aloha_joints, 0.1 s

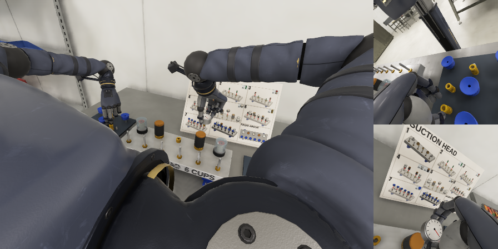R joints 112 32 -110 113 68 -83 104, 535 -123 185, 0 0 -100, 93 -36 0, 37, tips 15 20 124, 24 72 125, 6 72 125, -10 42 56, -22 42 51. L joints 88 40 -107 57 129 -97 -127, 537 304 59, 0 0 -100, 78 63 0, 24, tips 15 -27 124, 23 -66 126, 6 -66 125, -10 -40 66, -21 -39 59. Torso joints 706. Base. Camera 20 -189 489, 81 21 -55, 30 -95 8
[1.541, 0.696, -1.863, 0.996, 2.243, -1.689, -2.221, 0.25, 0.015, -0.027, 0.124, 0.023, -0.066, 0.126, 0.006, -0.066, 0.125, -0.010, -0.040, 0.066, -0.021, -0.039, 0.059, 1.961, 0.566, -1.924, 1.980, 1.179, -1.451, 1.818, 0.38, 0.015, 0.020, 0.124, 0.024, 0.072, 0.125, 0.006, 0.072, 0.125, -0.010, 0.042, 0.056, -0.022, 0.042, 0.051, 0.706, 0.000, 0.000, 0.000]

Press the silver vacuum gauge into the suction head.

[1.541, 0.696, -1.863, 0.995, 2.244, -1.690, -2.222, 0.25, 0.015, -0.027, 0.124, 0.023, -0.066, 0.126, 0.006, -0.066, 0.126, -0.010, -0.040, 0.066, -0.021, -0.039, 0.059, 1.927, 0.414, -1.901, 1.925, 1.193, -1.483, 1.911, 0.23, 0.015, 0.040, 0.119, 0.022, 0.062, 0.123, 0.006, 0.063, 0.122, -0.010, 0.042, 0.056, -0.021, 0.042, 0.052, 0.705, 0.000, 0.000, 0.000]
